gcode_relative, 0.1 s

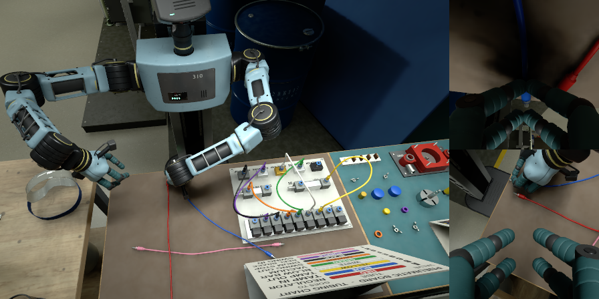R 411 -243 1077, -18 38 -91, 91 41 -1, 18, tips 19 -17 131, 19 17 131, -19 17 132, -19 -17 131. L 327 -82 888, -49 -10 -87, 21 -98 0, 0, tips 19 9 130, 19 -5 129, -19 -7 129, -19 6 129. Base. Camera 854 -10 1786, -56 12 -82, 16 99 3

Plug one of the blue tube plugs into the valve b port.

T1 G91 G1 X0.0 Y0.0 Z0.0 A0.0 B0.0 C0.0 S18.3
T2 G91 G1 X-10.6 Y0.1 Z0.8 A0.0 B0.0 C-2.7 S5.5
T2 M100 (index) 0.0 -1.1 0.2
